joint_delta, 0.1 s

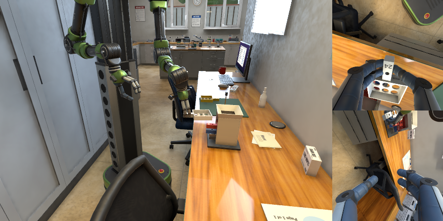R joints -3 -46 140 0 -85 -11, 301 -194 293, 74 16 -66, 63 18 75, 42, tips 0 -30 145, 12 29 147, -12 29 147. L joints -31 4 83 -20 -112 -15, 444 65 141, 29 1 -96, -65 74 -19, 13, tips 0 17 144, 12 -14 146, -12 -14 146. Torso joints 823. Base. Camera 1010 -728 600, -62 67 -41, 74 67 -1

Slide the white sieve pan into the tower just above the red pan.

R500500500500500500501t500500501i500500500m500500500 L488560423466524429487t500473486i500524488m500524488 B500500500
